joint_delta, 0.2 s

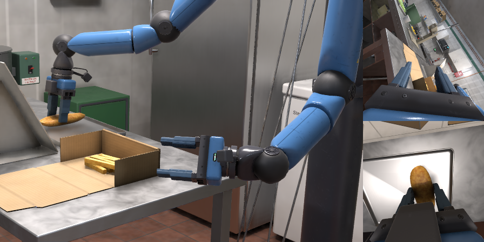R joints 30 37 46 6 -78 -49, 597 -485 42, 13 4 -99, 31 -95 0, 51. L joints 25 2 73 98 -62 127, 574 234 120, 82 -58 0, -34 -48 81, 60. Torso joints 818. Base. Camera 1125 1331 512, -46 -85 -25, -89 46 4

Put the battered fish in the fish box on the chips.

R477459640498401512495 L501500499500499500500 B500500500
